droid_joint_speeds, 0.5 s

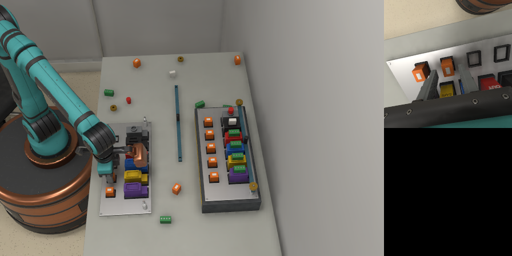R joints 55 -1 110 0 71 -49, 390 -466 52, 0 0 -100, 10 100 0, 42. Camera 549 -1245 1338, 10 58 -81, 98 -17 0

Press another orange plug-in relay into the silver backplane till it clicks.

[-0.13, 0.19, -0.35, -0.01, 0.16, -0.46, 0.62]
